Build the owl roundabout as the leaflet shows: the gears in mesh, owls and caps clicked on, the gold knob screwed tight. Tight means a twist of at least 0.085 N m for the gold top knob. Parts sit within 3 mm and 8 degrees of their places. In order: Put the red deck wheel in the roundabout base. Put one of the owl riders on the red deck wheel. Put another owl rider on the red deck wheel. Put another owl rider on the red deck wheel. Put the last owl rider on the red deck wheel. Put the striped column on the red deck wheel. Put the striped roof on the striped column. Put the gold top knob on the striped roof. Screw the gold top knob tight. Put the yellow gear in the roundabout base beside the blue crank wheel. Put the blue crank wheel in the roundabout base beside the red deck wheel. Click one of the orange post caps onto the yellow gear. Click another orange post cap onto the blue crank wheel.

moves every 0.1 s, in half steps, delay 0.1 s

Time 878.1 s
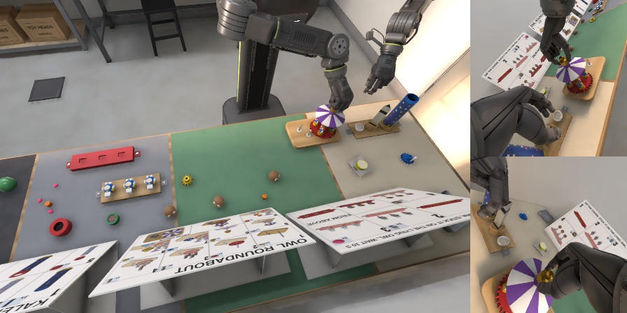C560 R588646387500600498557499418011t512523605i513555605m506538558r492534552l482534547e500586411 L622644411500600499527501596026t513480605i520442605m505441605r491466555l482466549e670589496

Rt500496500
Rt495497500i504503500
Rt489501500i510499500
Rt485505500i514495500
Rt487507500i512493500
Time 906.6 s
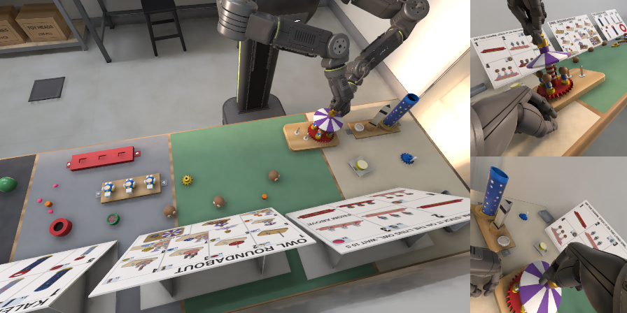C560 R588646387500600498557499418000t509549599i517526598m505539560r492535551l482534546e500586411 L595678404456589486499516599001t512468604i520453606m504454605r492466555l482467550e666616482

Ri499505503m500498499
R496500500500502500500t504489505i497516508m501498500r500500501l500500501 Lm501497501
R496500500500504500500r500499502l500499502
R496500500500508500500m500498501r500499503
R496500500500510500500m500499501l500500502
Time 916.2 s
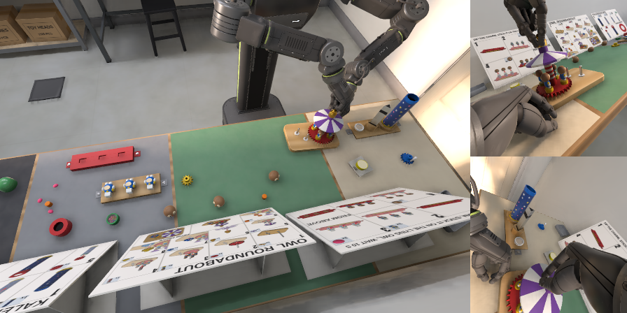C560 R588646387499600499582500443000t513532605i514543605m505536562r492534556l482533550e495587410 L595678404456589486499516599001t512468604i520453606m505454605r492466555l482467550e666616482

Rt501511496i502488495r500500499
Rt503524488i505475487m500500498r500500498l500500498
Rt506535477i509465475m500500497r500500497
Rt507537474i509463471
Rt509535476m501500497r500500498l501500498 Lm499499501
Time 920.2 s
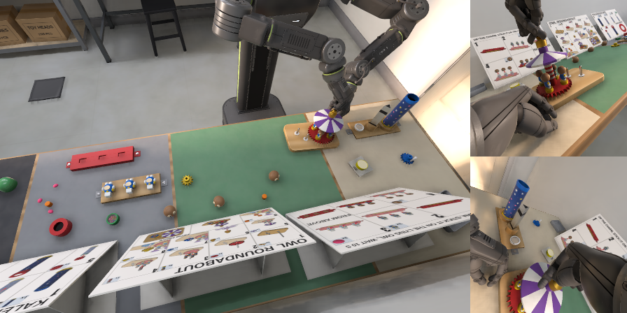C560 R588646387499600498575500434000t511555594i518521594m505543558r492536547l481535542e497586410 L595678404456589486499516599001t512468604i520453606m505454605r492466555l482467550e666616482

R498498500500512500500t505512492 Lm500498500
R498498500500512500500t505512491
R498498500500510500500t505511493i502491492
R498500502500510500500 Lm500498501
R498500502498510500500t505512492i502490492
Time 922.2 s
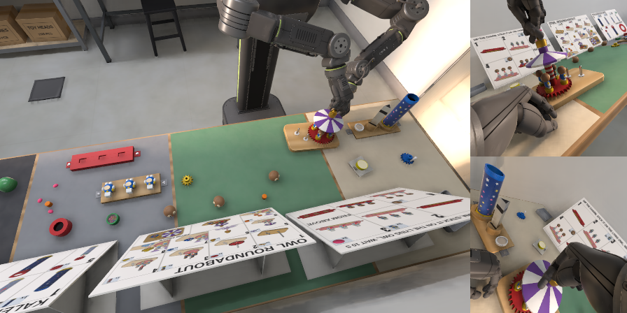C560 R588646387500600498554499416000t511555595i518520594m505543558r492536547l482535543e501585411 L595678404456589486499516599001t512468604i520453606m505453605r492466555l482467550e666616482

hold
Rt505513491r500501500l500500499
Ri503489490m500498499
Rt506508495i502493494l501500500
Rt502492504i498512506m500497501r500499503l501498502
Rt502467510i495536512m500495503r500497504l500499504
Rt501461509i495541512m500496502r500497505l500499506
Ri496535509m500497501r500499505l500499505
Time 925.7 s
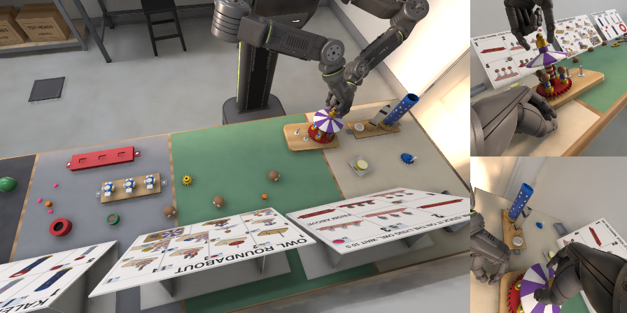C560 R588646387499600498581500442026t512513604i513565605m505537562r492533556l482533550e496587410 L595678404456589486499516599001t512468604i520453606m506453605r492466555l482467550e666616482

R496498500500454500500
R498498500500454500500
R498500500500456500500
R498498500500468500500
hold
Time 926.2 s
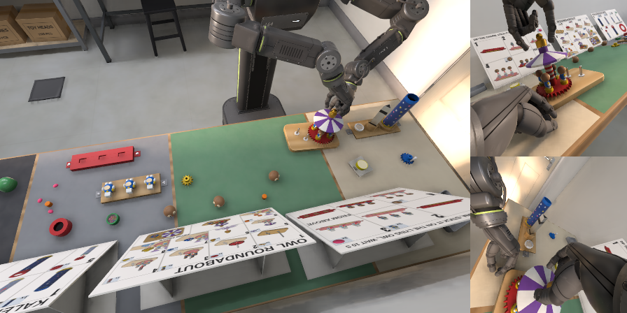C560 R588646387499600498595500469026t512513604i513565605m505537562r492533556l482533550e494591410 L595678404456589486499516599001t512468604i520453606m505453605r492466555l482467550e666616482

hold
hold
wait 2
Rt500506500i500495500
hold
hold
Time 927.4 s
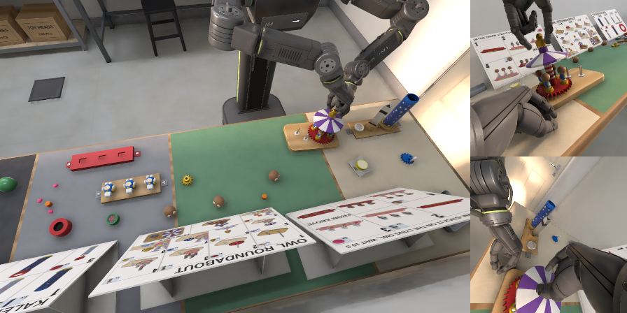C560 R588646387499600498597500474013t512521605i513558605m505537562r492533556l482533550e493592409 L595678404456589486499516599001t512468604i520453606m505453605r492466555l482467550e666616482

Rt500504500i500496500
Rt500504500i500496500
Rt500504500i500496500
Rt500505500i500496500
Rt500505500i500496500
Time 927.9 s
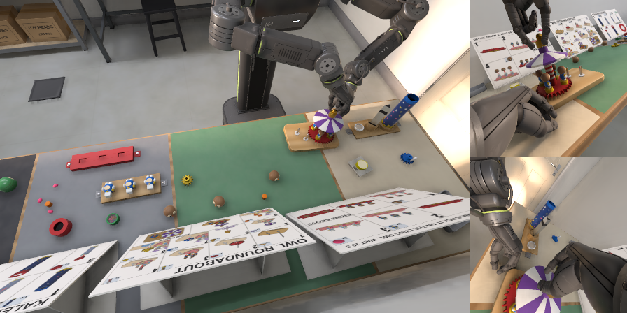C560 R588646387499600498597500474005t513527605i513552605m505537562r492533556l482533550e493592409 L595678404456589486499516599001t512468604i520453606m505453605r492466555l482467550e666616482

Rt500505500i500496500
Rt500505500i501495500
Rt500505500i501495500
Rt500504500i501495500
Rt500505499i500496499
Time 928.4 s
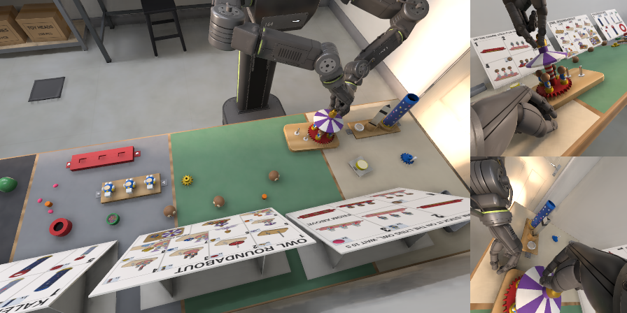C560 R588646387499600498597500474000t513534605i514546606m505537562r492533556l482533550e493592409 L595678404456589486499516599001t512468604i520453606m505453605r492466555l482467550e666616482

Rt502518492i503482492m500500498r500501498l500501499
Rt504530484i506471483m500500497r500500497l500500498
Rt506539473i509463472
Ri509463472m500500497r500500498l501500498 Lm500499502
Rm500500497r500500498l501501498
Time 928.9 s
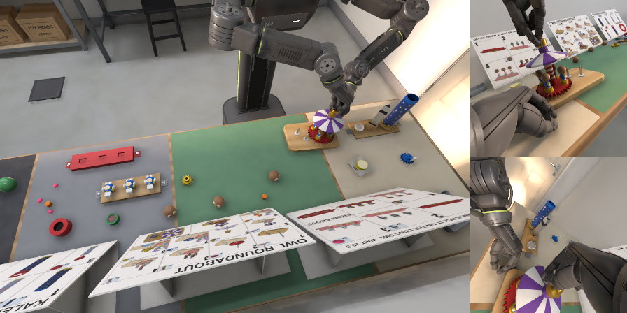C560 R588646387499600498597500474000t508547600i517529599m505537559r492533553l482533548e493592409 L595678404456589486499516599001t512468604i520453606m505453605r492466555l482467550e666616482

Rt510524483i503487488m500500498r500500498
Rt509520486i501496498m500500498r500500498l500500498 Lm500498501
Rr500500498l500500498
Ri501494495m500499499r500500498
Rt505501501i499505504m500498500r499501498l500501499
Rt504502500i499504503m500497501r499501499
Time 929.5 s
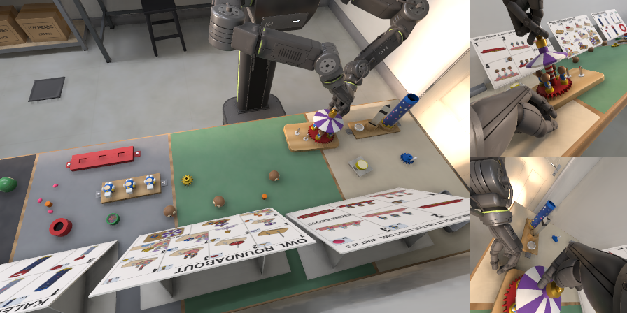C560 R588646387499600498597500474000t510554596i518521594m505542557r492533550l482533545e493592409 L595678404456589486499516599001t512468604i520453606m505454606r492466555l482467550e666616482

Rt504500501i499506504r499502500
Rt504494504i498512507r500501501l500500501 Lm500498501
Rt504494504m501497501r500500502l500499502
Rt504488505i497517508r500499503l500499503
Rm500497501r500499504l500499503
Ri498513505m500498501l501499503
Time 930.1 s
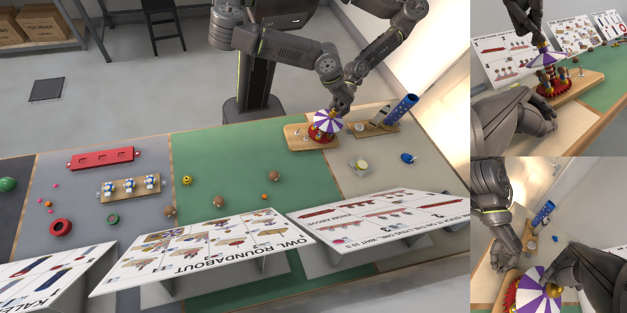C560 R588646387499600498597500474000t508546601i516529600m505539560r492534551l482534546e493592409 L595678404456589486499516599001t512468604i520453606m505454605r492466555l482467550e666616482

Rm500498502r500500503
Rl500500502
Rl500500501 Lm500497500
Rm500500501
hold
Lm500498501
hold
Lt500501500
Lm500499502
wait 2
Lm500499501
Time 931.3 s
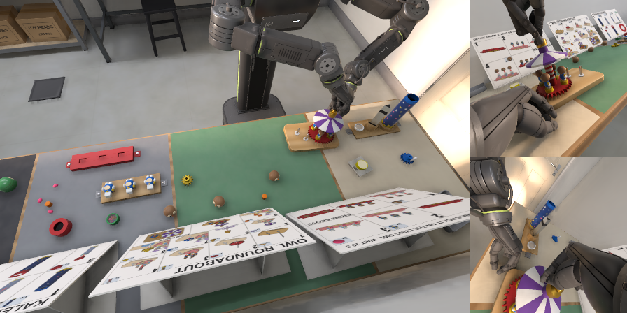C560 R588646387499600498597500474000t506541602i516534602m505537562r492534555l482533550e493592409 L595678404456589486499516599002t512468604i520453606m505453605r492466555l482467550e666616482

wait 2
R498500502500502500500
R498500502500504500500
R498500502500508500500
R500498502500510500500
R500498502500510500500
R498498502500510500500
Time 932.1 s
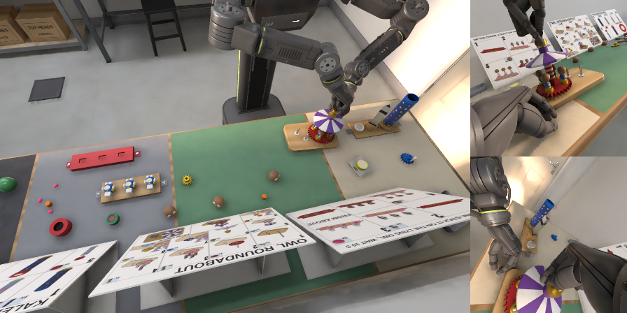C560 R588646387499600498596500471000t506541602i516534602m505537562r492534555l482533550e493592409 L595678404456589486499516599002t512468604i520453606m505453605r492466555l482467550e666616482

R498500502500510500500
R498500500500510500500
R498500500500512500500
R498498500500512500500
R498498502500510498500
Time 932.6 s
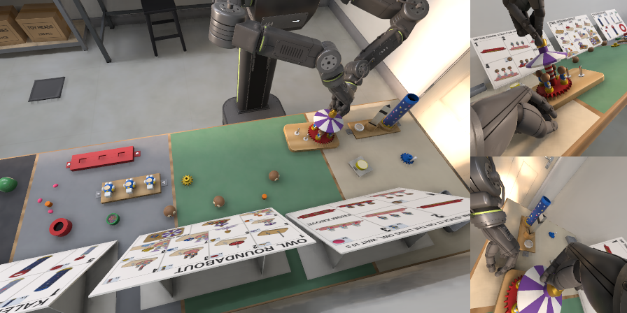C560 R588646387499600498593501464000t506541602i516534602m505536562r492534555l482533550e494591410 L595678404456589486499516599002t512468604i520453606m505453605r492466555l482467550e666616482

R498498502500510498500
R498498502500510500500
R498498502500510500500
R498498502500510500500
R498500502498510500500
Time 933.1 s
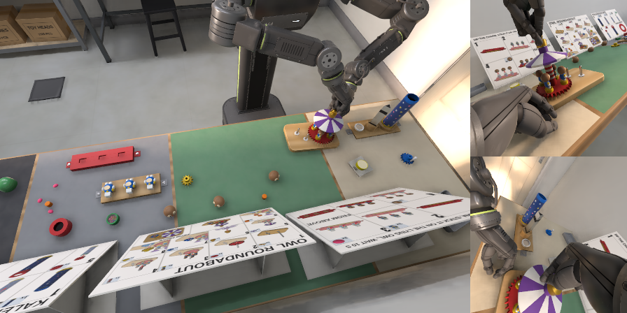C560 R588646387499600499591500457000t506541602i516535602m505536562r492534555l482533550e494590410 L595678404456589486499516599002t512468604i520453606m505453605r492466555l482467550e666616482

R498500502500512500500
R498500502500512500500
R498500502500512500500
R498500502500510500500 Lm500499500
R498498502500510500500
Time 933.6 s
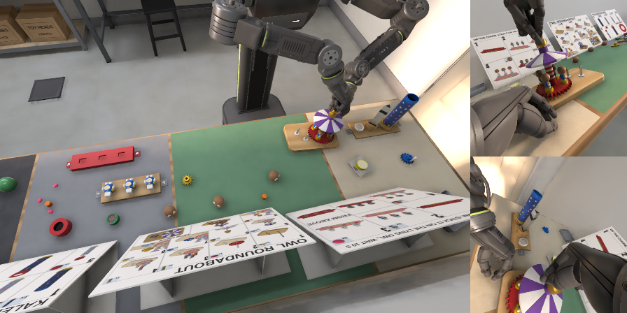C560 R588646387499600499587500451000t506541602i516535603m505536562r492534555l482533550e494589410 L595678404456589486499516599002t512468604i520453606m505453605r492466555l482467550e666616482

R500498502500510500500
R500498502498510500500
R498498502498510500500 Lm501500501
R498498500500512498500
R498498500500512498500
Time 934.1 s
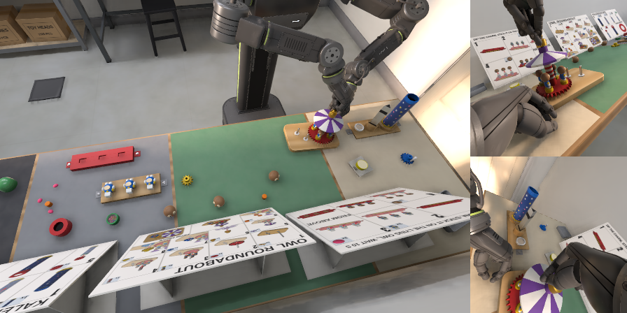C560 R588646387499600498583500445000t506540603i516535603m505536562r492534555l482533550e495588410 L595678404456589486499516599002t512468604i520453606m505453605r492466555l482467550e666616482

R498500500500512500500 Lm500500501
hold
hold
R498498502500502500500
hold
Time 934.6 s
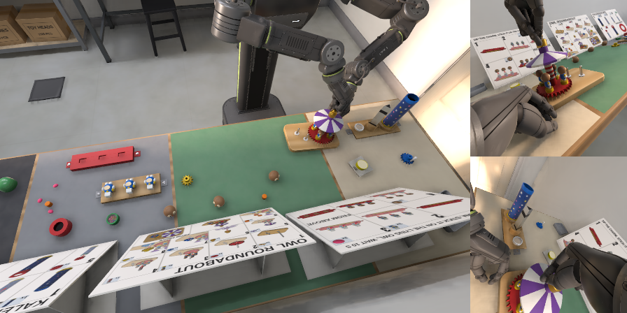C560 R588646387499600498580500440000t506540603i516535603m505536562r492534555l482533550e496587410 L595678404456589486499516599002t512468604i520453606m506454605r492466555l482467550e666616482

Lm499499500
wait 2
Rt506494502i498509503
Rt506486503i497518504
R498500502t505476502i497525503
Rt506475501i498525502
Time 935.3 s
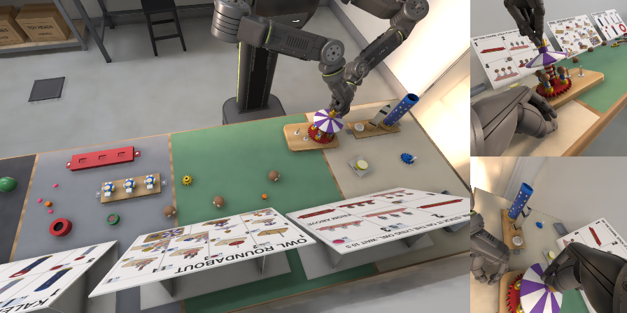C560 R588646387499600498579500439000t510530605i513548607m505536562r492534555l482533550e496587410 L595678404456589486499516599002t512468604i520453606m505453605r492466555l482467550e666616482

Rt503483500i499518499 Lm500500501
Rt501492500i500510499
hold
hold
hold
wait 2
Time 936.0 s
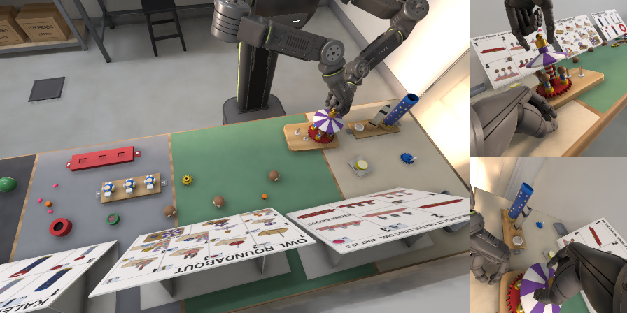C560 R588646387499600498579500439026t512513605i513566605m505537562r492534555l482533550e496587410 L595678404456589486499516599002t512468604i520453606m506453605r492466555l482467550e666616482

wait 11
Lm501499500
hold
hold
hold
R498498502500506498500
R498498502500512498500
R498498502500516500500 Lm499499501
R498498502498518500500
R498500502500518500500
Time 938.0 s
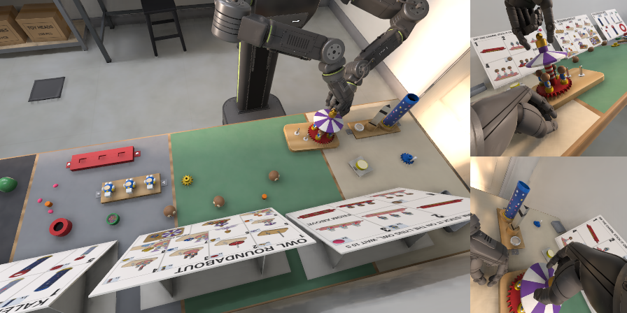C560 R588646387499600499576500435026t512513605i513566605m505537562r492534555l482533550e496587410 L595678404456589486499515599002t512468604i520453606m506453605r492466555l482467550e666616482

R498500502500518500500
R498500500500518500500
R498498502500520500500
R498498502498520500500 Lm500500501
R500498502498520500500
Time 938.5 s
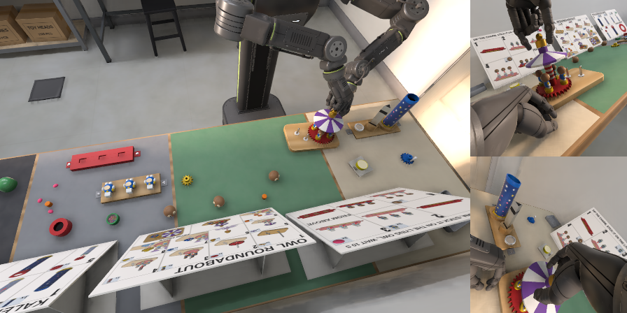C560 R588646387499600499567500426026t512513605i513566605m505537562r492534555l482533550e498586411 L595678404456589486499516599002t512468604i520453606m505453605r492466555l482467550e666616482

R500500502500518500500
R500500502500518498500
hold
hold
Lm500499500
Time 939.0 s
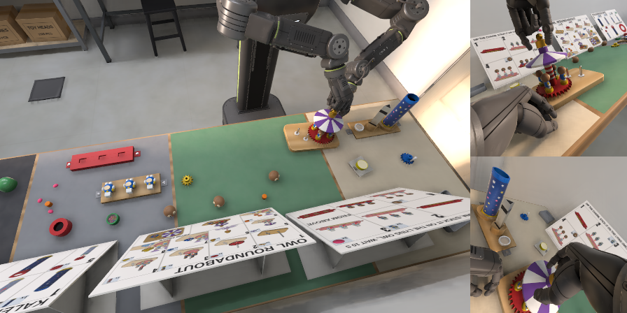C560 R588646387500600498558499418026t512513605i513566605m505537562r492534555l482533550e500586411 L595678404456589486499516599002t512468604i520453606m505453606r492466555l482467550e666616482

R498498500
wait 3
Rt500505500i500497500
Rt500507500i500495500
Rt500507500i500495500
Rt500505500i500495500
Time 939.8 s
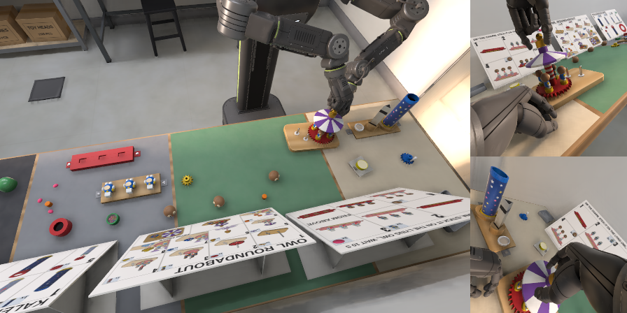C560 R588646387500600498557499418019t512518605i513562606m505537562r492534555l482533550e500585411 L595678404456589486499516599002t512468604i520453606m505453605r492466555l482467550e666616482

Rt500505500i500494500 Lm500500501
Rt500505500i500494500
Rt500505500i500494500
Rt500505500i500494500
Rt500505500i500494500
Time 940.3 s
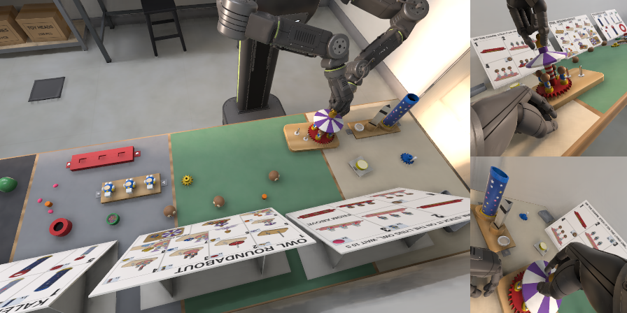C560 R588646387500600498557499418008t513525605i513554606m505536562r492534555l482533550e500585411 L595678404456589486499516599002t512468604i520453606m505453605r492466555l482467550e666616482

Rt500506500i500494500
Rt500506500i501494500
Rt500506500i501494500
Rt500506499i501494499
Rt500507498i501492498
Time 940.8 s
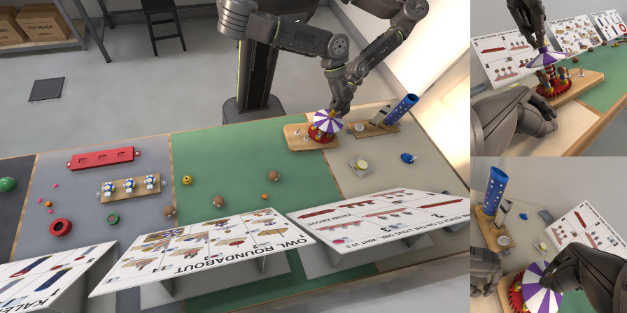C560 R588646387500600498557499418000t513532605i514546606m505536562r492534555l482533550e500585411 L595678404456589486499516599002t512468604i520453606m505453605r492466555l482467550e666616482

Rt502519492i504480491m500500498r500500498l500501499
Rt505531482i507469480m500500497l501500498
Rt506538474i509463471r500500497l501500498
Rt508538474m500500497l501500498 Lm500499500
Rt510528479i506476479r500500498l501500498
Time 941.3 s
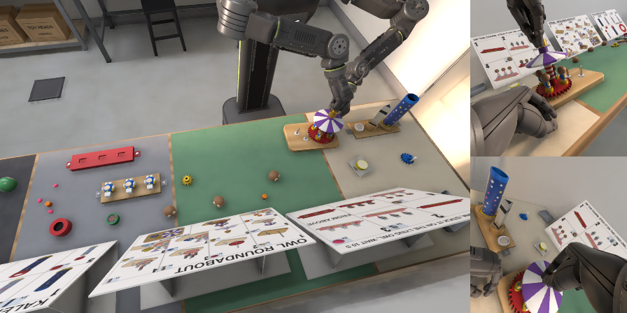C560 R588646387500600498557499418000t507544601i516532601m505537560r492534553l482533548e500585411 L595678404456589486499516599002t512468604i520453606m505453605r492466555l482467550e666616482

Rt509520486i501494496m500500498r500500498l500500498
Rt508518488i500496498m500500498r500500498l500500498
Ri501493494m500500498r500500498l500500498
Rt506509496i501498498m500499499r500501498l500501498
Rt505510495i501496497m500498500l500501499
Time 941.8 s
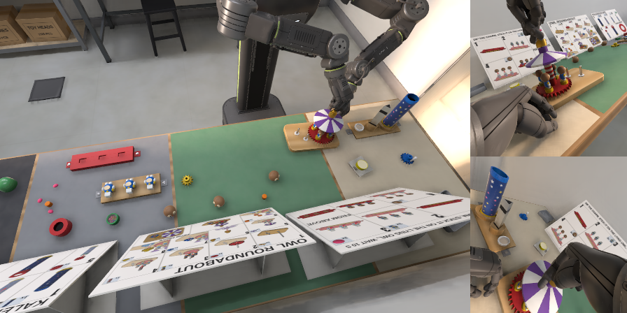C560 R588646387500600498557499418000t510552597i519520593m505542558r492534549l482534544e500585411 L595678404456589486499516599002t512468604i520453606m505453605r492466555l482467550e666616482

Rt505509496i500498499 Lm500500501
Rt504505498i499503502r500501500l500501500
Rt504500501i499507505m500498500l500500501
Rt504497502i498509506r500500501
Rt504497503i498510506m500497500r500500502l500499502
Rt504494503i498511505m500497500r500499502
Rt504488505i497515507m501497501r500499503l501499503
Rm501497501r500499503
Rt505491504m500498501r500500503l500500503
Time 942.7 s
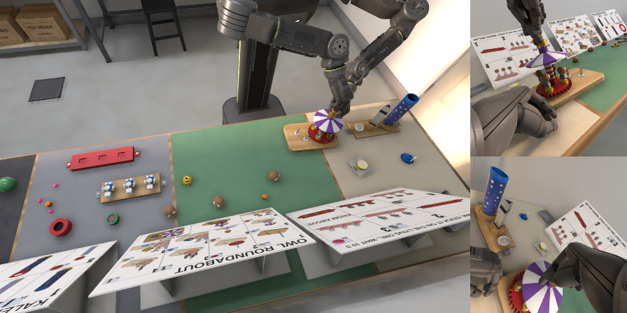C560 R588646387500600498557499418000t508546601i517529600m505539560r492534551l482533547e500585411 L595678404456589486499516599002t512468604i520453606m505453605r492466555l482467550e666616482

Rm500499501r500500502l500500502
Rm500499501r500500502
hold
Rm500500501
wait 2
R498498502500502500500m500500501
R498498502500506500500
R498498502500508500500
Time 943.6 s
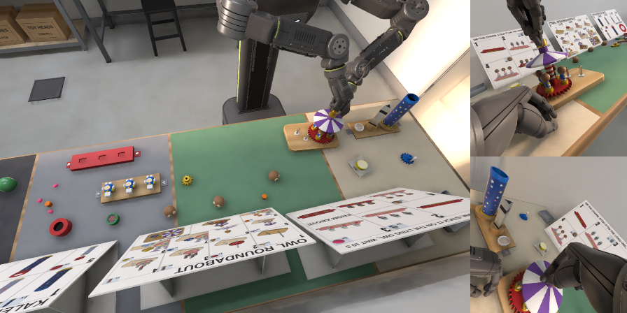C560 R588646387500600498557499418000t506540603i515535603m505537562r492534555l482533550e500585411 L595678404456589486499516599002t512468604i520453606m505453605r492466555l482467550e666616482

R498500502500510500500
R498500502500510500500
R498500502500510500500 Lm499499500
R498498502498510500500
R498498500498510500500
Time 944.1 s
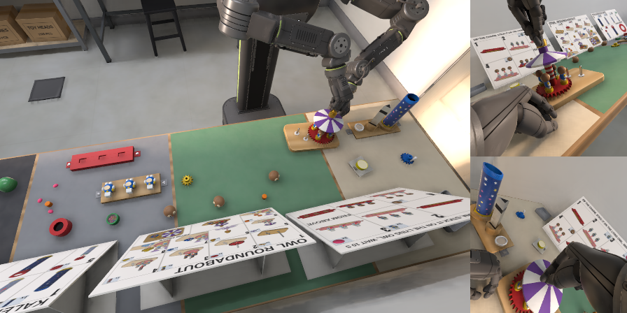C560 R588646387499600499552499414000t506540603i515535603m505537562r492534555l482533550e502585411 L595678404456589486499516599002t512468604i520453606m505453605r492466555l482467550e666616482

R498498500500512500500
R498500500500512500500
R500500502500512500500
R500500502500510500500 Lm500500501
R498498502500510500500
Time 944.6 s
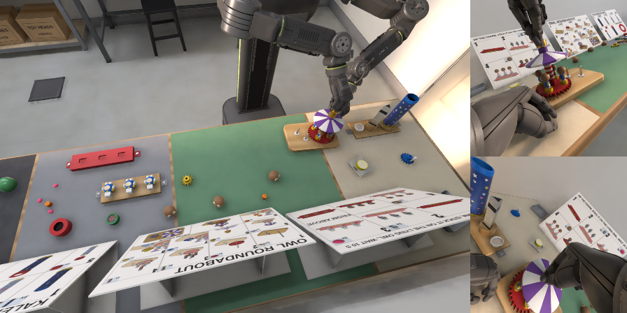C560 R588646387499600498546499411000t506540603i515535603m505537562r492534555l482533550e503585411 L595678404456589486499516599002t512468604i520453606m505453605r492466555l482467550e666616482

R498498502500510500500
R498498502500510500500 Lm501500500
R498498502500510500500
R498498502500510500500
R498498502500512500500
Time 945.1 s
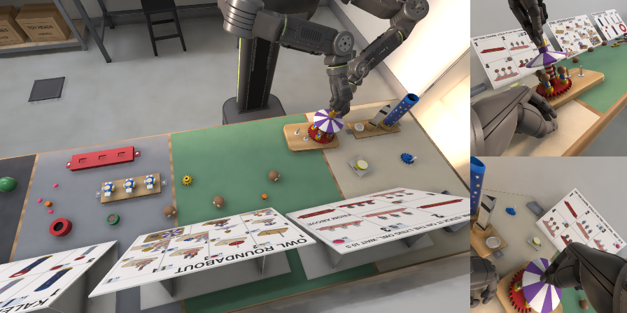C560 R588646387499600498539499408000t506540603i515535603m505537562r492534555l482533550e505585411 L595678404456589486499516599002t512468604i520453606m505453605r492466555l482467550e666616482

R498500502498512500500 Lm500500501
R498500500498512500500
R498500500500510498500
R498498500500510498500
R498498502500510500500
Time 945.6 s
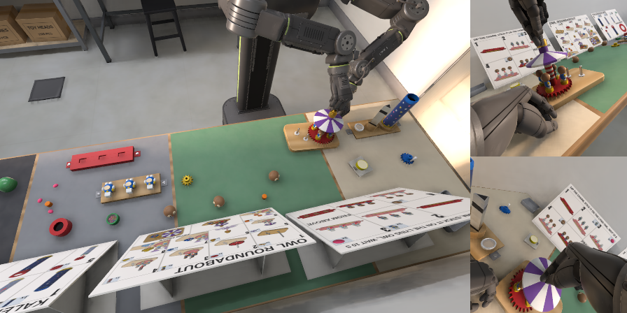C560 R588646387499600498532498405000t506540603i515535603m505537562r492534555l482533550e506584412 L595678404456589486499516599002t512468604i520453606m506453605r492466555l482467550e666616482

R498498502500510500500
R498498502500510500500 Lm499500500
R498500500500512500500
R498500502500512500500
R498500502
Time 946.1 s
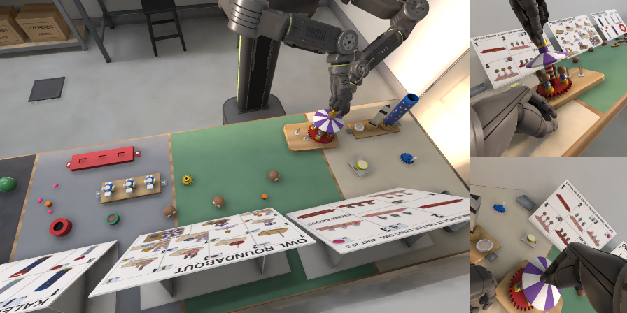C560 R588646387499600498525499403000t506540603i515535603m505537562r492534555l482533550e508584412 L595678404456589486499516599002t512468604i520453606m505453605r492466555l482467550e666616482

Lm500500501
hold
hold
Rt507495502i499509503
Rt507486502i498517504 Lm500499500
Rt506477502i498525504
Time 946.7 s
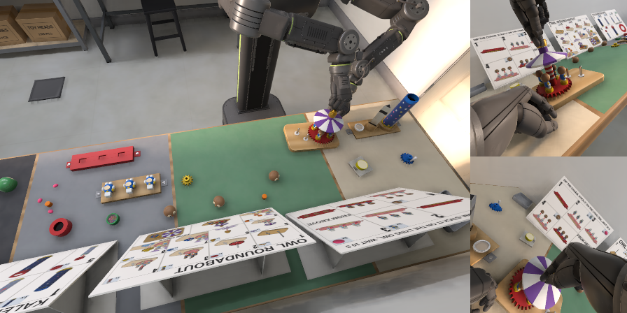C560 R588646387499600498522499402000t506540603i515536603m505537562r492534555l482533550e509584412 L595678404456589486499516599002t512468604i520453606m505454606r492466555l482467550e666616482

Rt506475501i498526502
Ri498523500
Ri499510497
hold
hold
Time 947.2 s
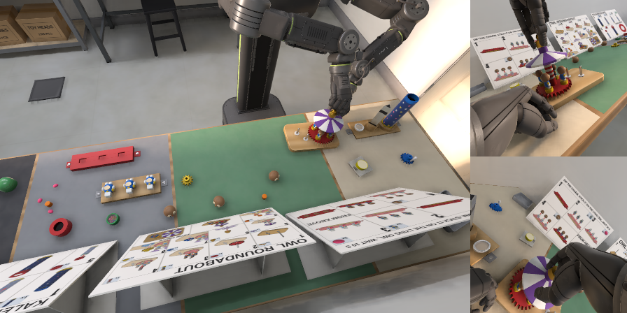C560 R588646387499600498522499402025t513514604i513565605m505537562r492534555l482533550e509584412 L595678404456589486499516599002t512468604i520453606m505453605r492466555l482467550e666616482

hold
Lm501500501
hold
hold
hold
hold
hold
hold
Lm499499500
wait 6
R498498500500488500500
R498498500500474500500 Lm500500501
